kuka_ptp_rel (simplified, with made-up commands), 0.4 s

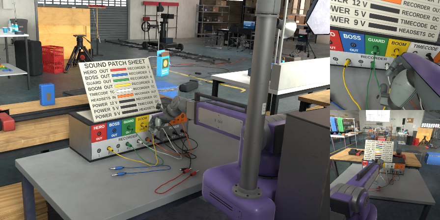R joints 0 86 53 20 -45 12, 713 74 146, 9 44 -89, 98 -20 0, 6, tips 17 30 104, 18 66 105, 6 36 87, -8 31 79, -18 32 70. Torso joints 654. Base. Camera -732 902 751, 81 -51 -28, -52 -85 4

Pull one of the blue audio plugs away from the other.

SET_base({forward -14.2, left 68.5, turn_left 0.00})
